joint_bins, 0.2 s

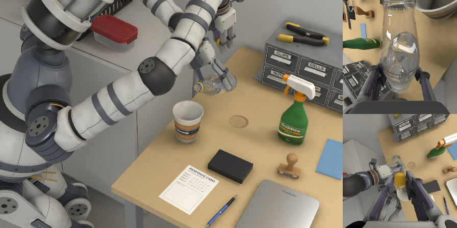R joints 144 7 96 49 -71 -95 -155, 527 -1 322, 23 29 -93, 42 -89 -17, 30. L joints 146 27 53 98 97 36 129, 551 58 109, 47 -33 -82, -71 41 -57, 57. Torso joints 372. Camera 96 -1191 1186, 18 72 -67, 97 -23 2

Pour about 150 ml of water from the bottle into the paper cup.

128 128 128 128 128 128 128 43 135 119 119 137 104 127 151 102 128
